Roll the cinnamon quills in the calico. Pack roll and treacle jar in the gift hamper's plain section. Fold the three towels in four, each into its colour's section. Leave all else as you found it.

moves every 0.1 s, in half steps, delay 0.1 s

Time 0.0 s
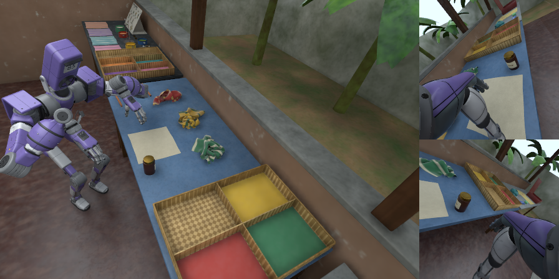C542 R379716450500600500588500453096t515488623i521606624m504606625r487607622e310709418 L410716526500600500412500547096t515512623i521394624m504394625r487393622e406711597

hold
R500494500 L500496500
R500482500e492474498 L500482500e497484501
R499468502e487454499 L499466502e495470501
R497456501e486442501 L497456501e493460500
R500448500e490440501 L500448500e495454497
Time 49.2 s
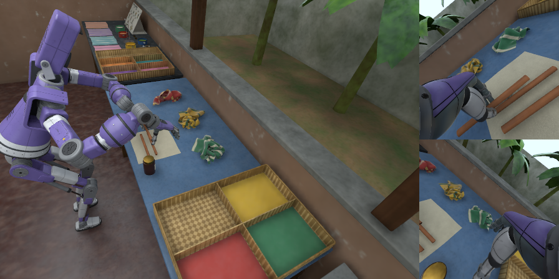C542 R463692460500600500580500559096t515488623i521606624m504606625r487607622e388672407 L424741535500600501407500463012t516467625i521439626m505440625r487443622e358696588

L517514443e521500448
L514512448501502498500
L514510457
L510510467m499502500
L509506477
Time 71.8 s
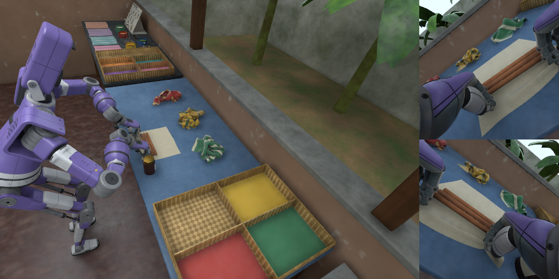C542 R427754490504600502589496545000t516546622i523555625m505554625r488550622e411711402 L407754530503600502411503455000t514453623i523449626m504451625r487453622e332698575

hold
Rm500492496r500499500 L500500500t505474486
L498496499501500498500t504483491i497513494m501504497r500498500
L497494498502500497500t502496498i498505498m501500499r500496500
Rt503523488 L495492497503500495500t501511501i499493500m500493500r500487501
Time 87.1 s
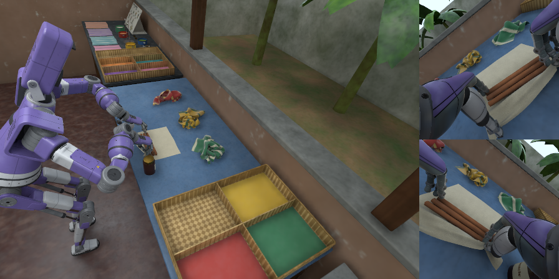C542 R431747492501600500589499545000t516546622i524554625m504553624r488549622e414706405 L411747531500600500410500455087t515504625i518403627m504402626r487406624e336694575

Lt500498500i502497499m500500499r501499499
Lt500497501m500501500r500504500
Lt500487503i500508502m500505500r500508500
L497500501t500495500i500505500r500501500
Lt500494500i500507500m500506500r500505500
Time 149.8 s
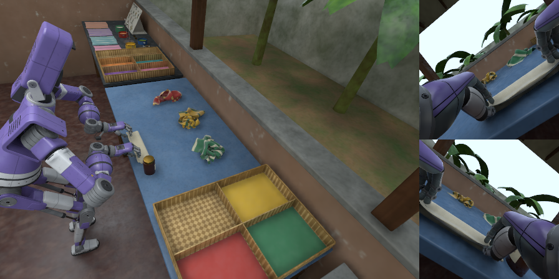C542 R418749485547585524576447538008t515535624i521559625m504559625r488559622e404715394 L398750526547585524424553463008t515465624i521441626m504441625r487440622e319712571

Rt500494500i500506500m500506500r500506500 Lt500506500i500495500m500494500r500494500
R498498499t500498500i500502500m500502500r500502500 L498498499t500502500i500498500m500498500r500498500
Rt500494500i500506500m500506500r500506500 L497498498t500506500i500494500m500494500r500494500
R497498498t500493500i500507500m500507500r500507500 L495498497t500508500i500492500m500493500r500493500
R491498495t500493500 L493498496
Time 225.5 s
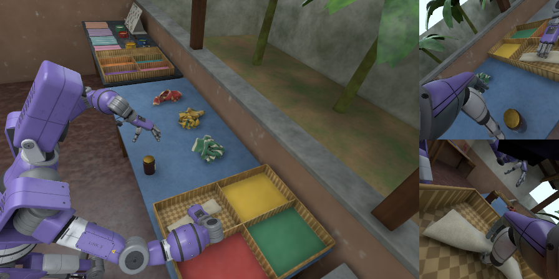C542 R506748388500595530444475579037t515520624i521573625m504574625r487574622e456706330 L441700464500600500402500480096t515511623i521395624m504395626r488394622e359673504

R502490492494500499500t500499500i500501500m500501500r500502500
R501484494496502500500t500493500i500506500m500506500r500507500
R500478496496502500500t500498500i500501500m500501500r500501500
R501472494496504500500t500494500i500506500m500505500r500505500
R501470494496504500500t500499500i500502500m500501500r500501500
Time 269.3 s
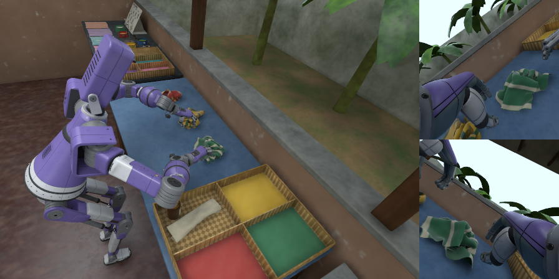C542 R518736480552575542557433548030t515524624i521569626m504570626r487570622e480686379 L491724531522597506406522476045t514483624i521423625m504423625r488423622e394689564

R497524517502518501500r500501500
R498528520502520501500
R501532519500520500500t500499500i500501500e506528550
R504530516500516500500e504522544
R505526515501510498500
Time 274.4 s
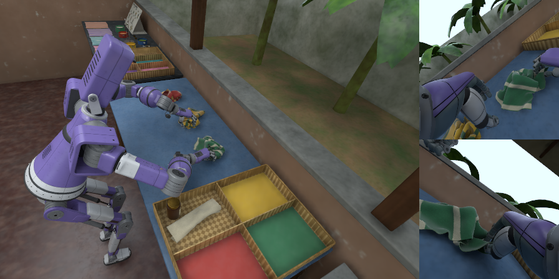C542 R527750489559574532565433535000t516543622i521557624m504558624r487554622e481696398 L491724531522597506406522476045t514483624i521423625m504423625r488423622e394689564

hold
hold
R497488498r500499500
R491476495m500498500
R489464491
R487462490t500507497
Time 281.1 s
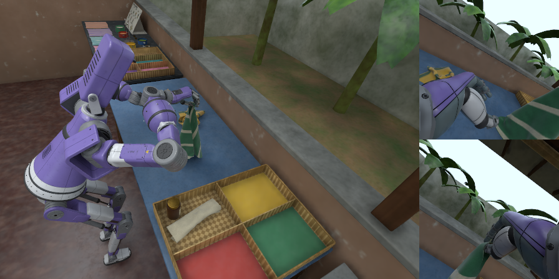C542 R495650479556577531567436537000t516542622i521556625m504557624r487553622e480644386 L459710529560543432425500434045t514483624i521423625m504423625r488423622e342679568

hold
hold
hold
hold
hold
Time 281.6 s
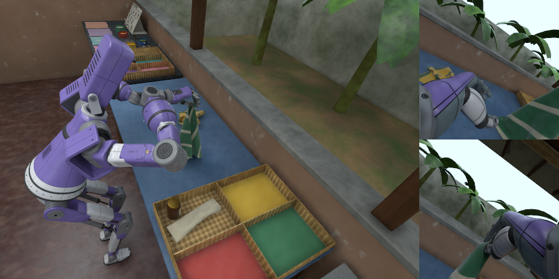C542 R495650479556577531567436537000t516542622i521556625m504557624r487553622e480644386 L459710529560543432425500434045t514483624i521423625m504423625r488423622e342679568

hold
hold
R500492500499504502500
R499484502498508503500
R500474504498512508500
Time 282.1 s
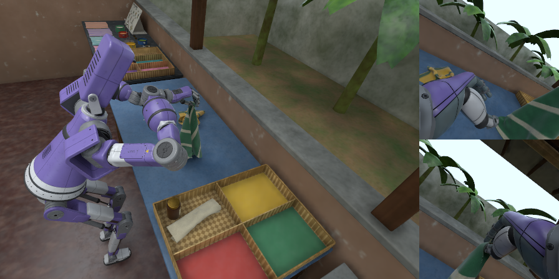C542 R495649479556577530569437536000t516542622i521556625m504557624r487553622e480643387 L459710529560543432425500434045t514483624i521423625m504423625r488423622e342679568

R502464504497518510500
R501456503496522511500e489454542
R501456503496524511500e485450542
R501458503496522511500
R501460503496520511500
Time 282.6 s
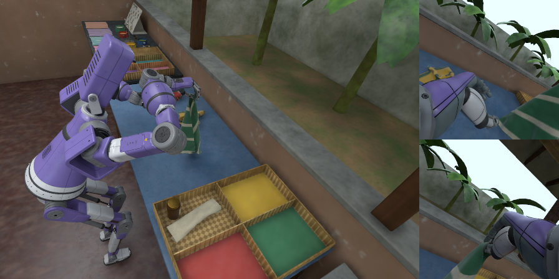C542 R495639479553583517580445524000t516542622i521556625m504557624r487553622e478634396 L459710529560543432425500434045t514483624i521423625m504423625r488423622e342679568

R499470502495514509500
R499480502497510505500
R500490500
hold
hold
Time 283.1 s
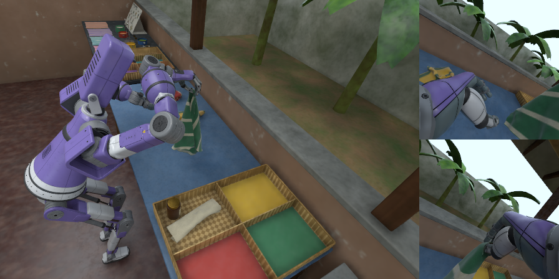C542 R495634479549587510585450517000t516542622i521556625m504557624r487553622e475628403 L459710529560543432425500434045t514483624i521423625m504423625r488423622e342679568

B499501500
B496506500
B492512500
B487518500
B483524500
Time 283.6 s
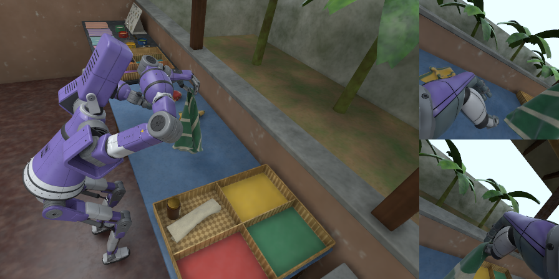C542 R492634481549587510585450518000t516542622i521556625m504557624r487553622e473628404 L456710531560543432425500434045t514483624i521423625m504423625r488423622e339679569

B480529500
B478532500
B476534500
B475535499
B475536499
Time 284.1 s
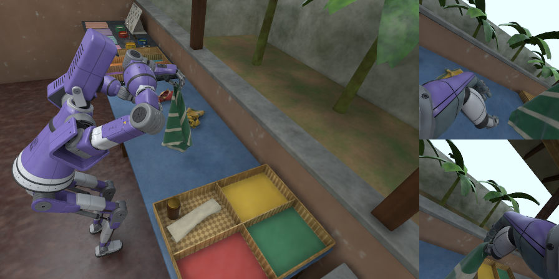C542 R474634491549587510585450518000t516542622i521556625m504557624r487553622e457628413 L439710540560543432425500434045t514483624i521423625m504423625r488423622e323679578

B476534500
B477533500
B480529500
B483525500
B486520500
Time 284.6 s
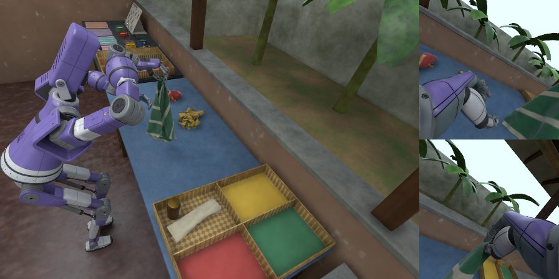C542 R455633501549587510585450517000t516542622i521556625m504557624r487553622e437628423 L420710550560542432425500434045t514483624i521423625m504423625r488423622e304679588

B490514500
B494508500
hold
hold
hold
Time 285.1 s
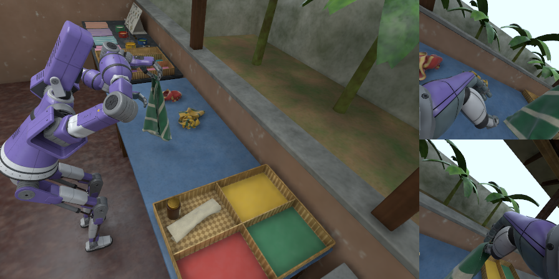C542 R450634504549587510585450517000t516542622i521556625m504557624r487553622e430628427 L415710553560543432425500434045t514483624i521423625m504423625r488423622e297679592

hold
hold
hold
hold
hold
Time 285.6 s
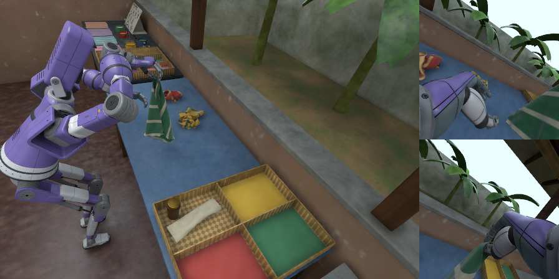C542 R450634504549587510585450517000t516542622i521556625m504557624r487553622e430628427 L415710553560543432425500434045t514483624i521423625m504423625r488423622e297679592

hold
hold
hold
hold
hold
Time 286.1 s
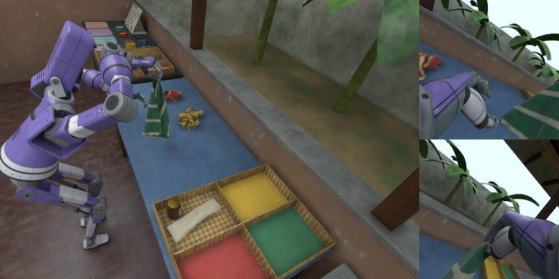C542 R450634504549587510585450517000t516542622i521556625m504557624r487553622e430628427 L415710553560543432425500434045t514483624i521423625m504423625r488423622e297679592

hold
hold
hold
hold
hold
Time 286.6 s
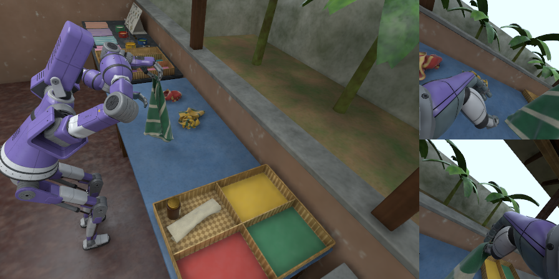C542 R450634504549587510585450517000t516542622i521556625m504557624r487553622e430628427 L415710553560543432425500434045t514483624i521423625m504423625r488423622e297679592

hold
hold
hold
hold
hold
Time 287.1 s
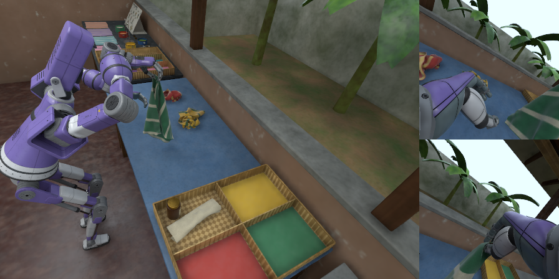C542 R450634504549587510585450517000t516542622i521556625m504557624r487553622e430628427 L415710553560543432425500434045t514483624i521423625m504423625r488423622e297679592

hold
hold
hold
hold
hold
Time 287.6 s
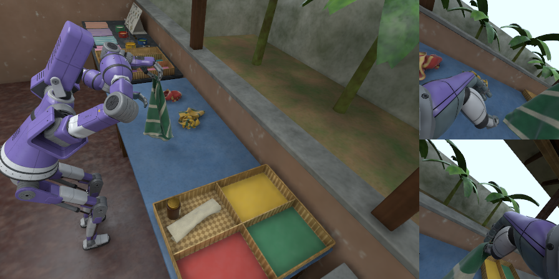C542 R450634504549587510585450517000t516542622i521556625m504557624r487553622e430628427 L415710553560543432425500434045t514483624i521423625m504423625r488423622e297679592

hold
hold
hold
hold
hold
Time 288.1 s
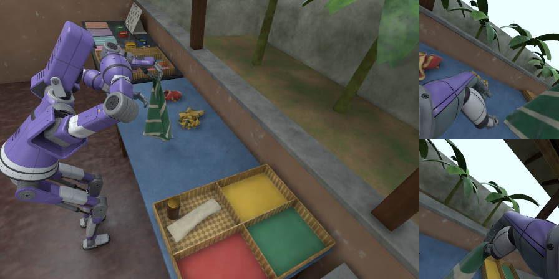C542 R450634504549587510585450517000t516542622i521556625m504557624r487553622e430628427 L415710553560543432425500434045t514483624i521423625m504423625r488423622e297679592

hold
hold
hold
hold
hold
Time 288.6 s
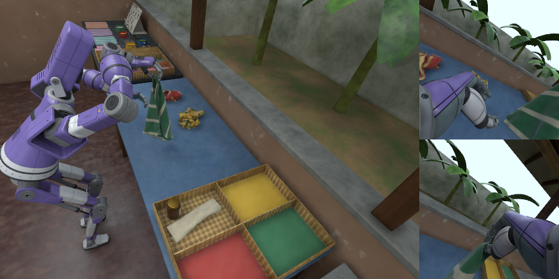C542 R450634504549587510585450517000t516542622i521556625m504557624r487553622e430628427 L415710553560543432425500434045t514483624i521423625m504423625r488423622e297679592

hold
hold
hold
hold
hold
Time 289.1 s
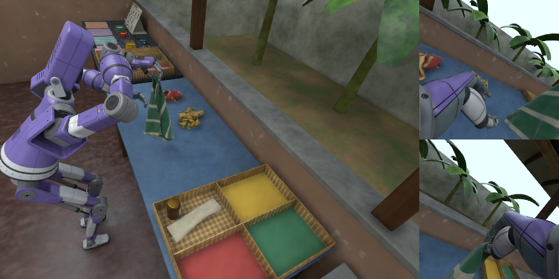C542 R450634504549587510585450517000t516542622i521556625m504557624r487553622e430628427 L415710553560543432425500434045t514483624i521423625m504423625r488423622e297679592

hold
hold
hold
hold
hold
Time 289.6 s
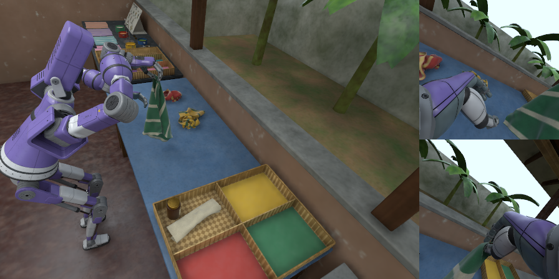C542 R450634504549587510585450517000t516542622i521556625m504557624r487553622e430628427 L415710553560543432425500434045t514483624i521423625m504423625r488423622e297679592

hold
hold
hold
hold
hold
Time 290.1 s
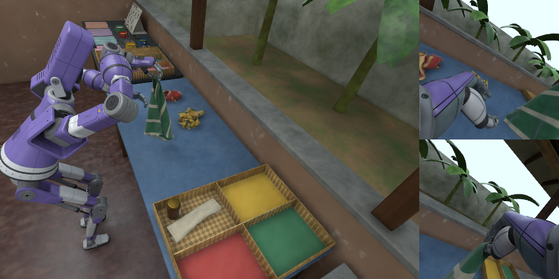C542 R450634504549587510585450517000t516542622i521556625m504557624r487553622e430628427 L415710553560543432425500434045t514483624i521423625m504423625r488423622e297679592

hold
hold
hold
hold
hold
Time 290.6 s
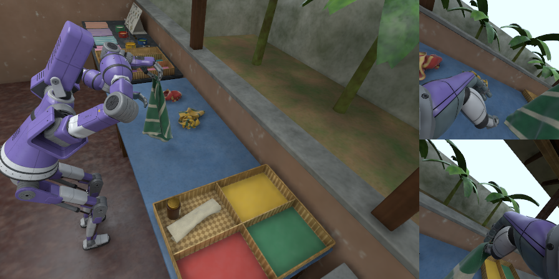C542 R450634504549587510585450517000t516542622i521556625m504557624r487553622e430628427 L415710553560543432425500434045t514483624i521423625m504423625r488423622e297679592

R500500500500498500500
hold
R498500499500494500500
R498500499501490498500
R499500497503488499500
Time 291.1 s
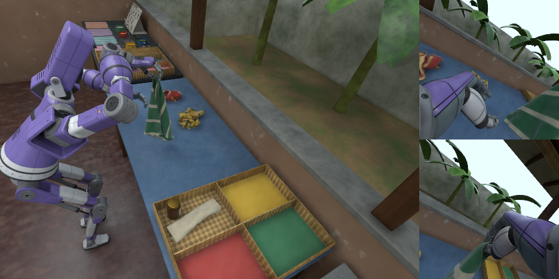C542 R450634504549586512584450520000t516542622i521556625m504557624r487553622e431628426 L414710553560543432425500434045t514483624i521423625m504423625r488423622e297679592

R499500497503486499500
R499500497502482501500
R499500497502480501500
R499500497503478499500
R498500496504476498500
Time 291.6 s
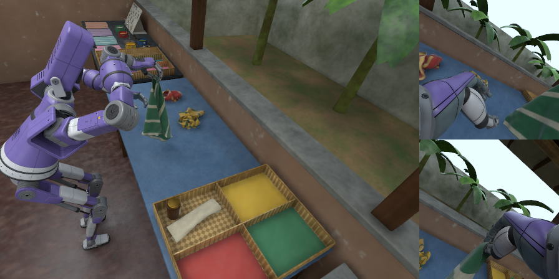C542 R450634503547586521580449532000t516542622i521556625m504557624r487553622e432632420 L415710553560543432425500434045t514483624i521423625m504423625r488423622e297679592

R498500496503474499500
R498498496503472499500
R499500497504470498500
R500502496503468499500e497528457
R500502496503468499500
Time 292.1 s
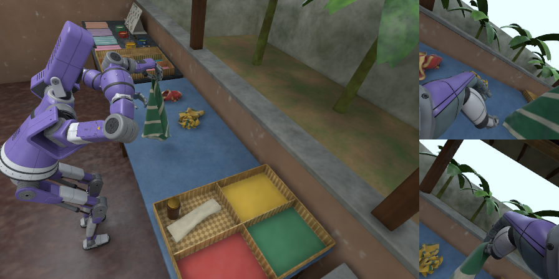C542 R449634503541584534568447550000t516542622i521556625m504557624r487553622e433639410 L414710553560543432425500434045t514483624i521423625m504423625r488423622e297679592

R499500495503466499500
R498500496504464498500
R500500496505464499500
R500500496504466500500
R500500496504464500500
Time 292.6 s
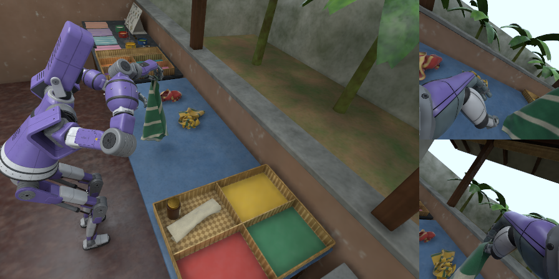C542 R448634502529583548549444567000t516542622i521556625m504557624r487553622e432648401 L414710553560543432425500434045t514483624i521423625m504423625r488423622e297679592

R499500497504462498500
R499500497504462498500
R499500497503462499500
R499500497504464500500e502518497
R499500497505464499500
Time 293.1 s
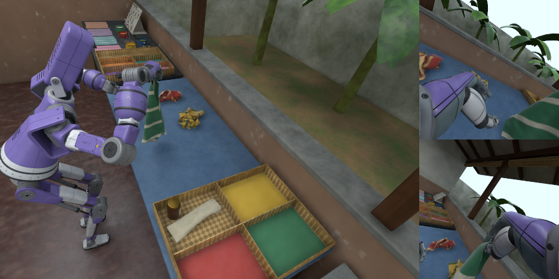C542 R447633502510581558520441578000t516542622i521556625m504557624r487553622e433656397 L415710553560543432425500434045t514483624i521423625m504423625r488423622e297679592

R500502496504464498500
R499502497503466499500
R500500500503466499500
R500500500503466499500
R498500499504468498500
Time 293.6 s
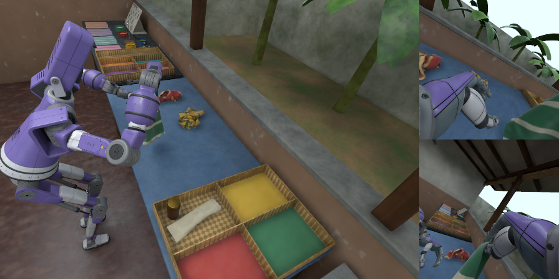C542 R446633501494579561497438579000t516543622i521556625m504557624r487553622e435660401 L414710553560543432425500434045t514483624i521423625m504423625r488423622e297679592

R499500497504470498500
R498500499503470499500
R498500499502472501500
R500502500500476500500
R500500500501478498500
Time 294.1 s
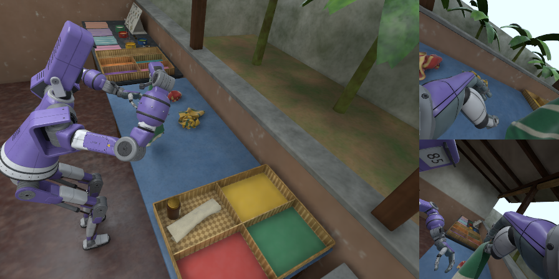C542 R445634501478577560476436573000t516543622i521556625m504557624r487553622e439664410 L415710553560543432425500434045t514483624i521423625m504423625r488423622e297679592

R498500499501478498500
R498500499501480498500
R498500499502484501500e505492519
R498498499502488501500
R497500501500490500500
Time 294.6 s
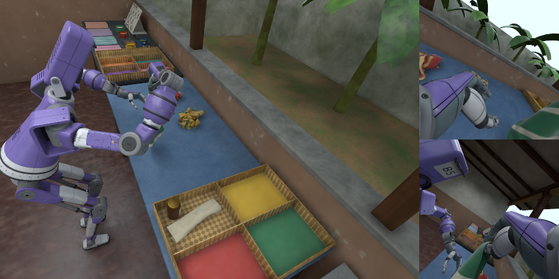C542 R445633500468576556463435567000t516543622i521556625m504557624r487553622e440663417 L415710553560543432425500434045t514483624i521423625m504423625r488423622e297679592

R497504501498490499500
R498508499500492500500
R498512499500494500500
R497516498500494500500
R496518500500494500500
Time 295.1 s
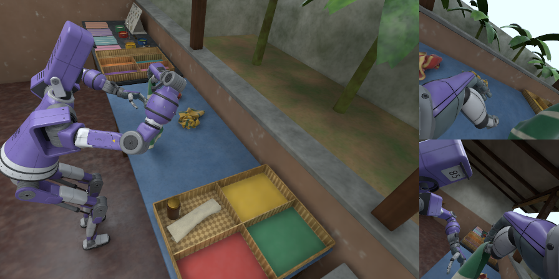C542 R444636500464576553457436563000t516543622i521556625m504557624r487553622e441664419 L415710553560543432425500434045t514483624i521423625m504423625r488423622e297679592

R498518499500494500500
R500518500i499493498
R500516500500496500500
R500514500
R500510500m500497499r500499500
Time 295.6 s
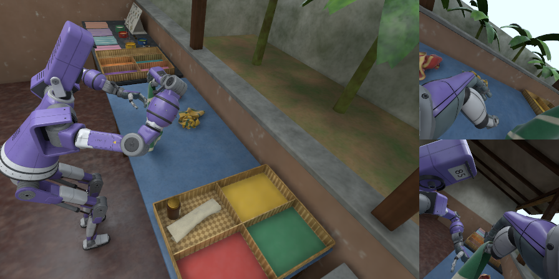C542 R443640500462576552455435562000t515543622i521556625m504557624r487553622e441667419 L415710553560543432425500434045t514483624i521423625m504423625r488423622e297679592

hold
hold
hold
hold
hold
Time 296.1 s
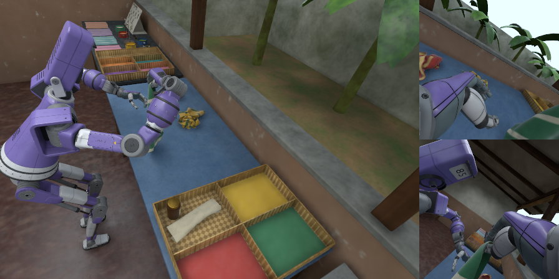C542 R444641500462576552455435562000t515542622i520556625m504556624r487552622e441668419 L415710553560543432425500434045t514483624i521423625m504423625r488423622e297679592

hold
hold
hold
hold
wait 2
R498498499500498500500 L506502501498504499500m500501500
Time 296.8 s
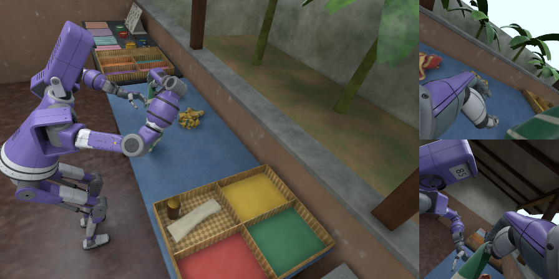C542 R443641500462576552455435562000t515542622i520556625m504556624r487552622e441668419 L415710553560543432425500434045t514483624i521423625m504423625r488423622e297679592

R494494499500496500500 L512504503498508499500t501500500i500501500r500501500
R492488498502492501500 L523506504497514498500
R492486498502492501500 L526504506495518497500
R496492500 L519500507498512496500
L509498505e507510500
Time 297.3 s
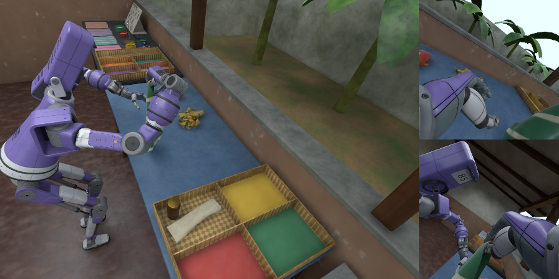C542 R442639500459576551452435559000t515542622i520556625m504556624r487552622e441667421 L419711554553539425418499442044t515483624i521424625m504424625r488423622e302681593

Le496522495
Le494524494
Le494522494
R500500500 Le495526493
Le496530491
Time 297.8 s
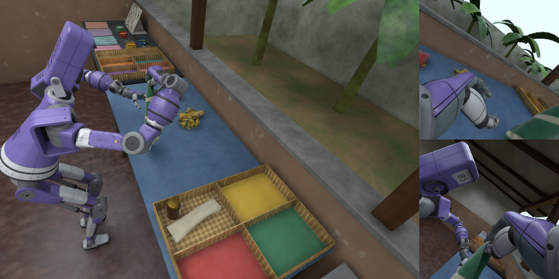C542 R442638500459576551452435559000t515542622i520556625m504556624r487552622e441667421 L419711554553539425418500443044t515483624i521424625m504424625r488423622e301686592

Le494534490
Le495536488
R496496500502496501500 L511504502498508499500t500499500e511538490
R489490498501490503500 L527508505497518498500e535544492
R487488499501488503500 L539508504495524497500t500496500i500502500m500501500r500501500
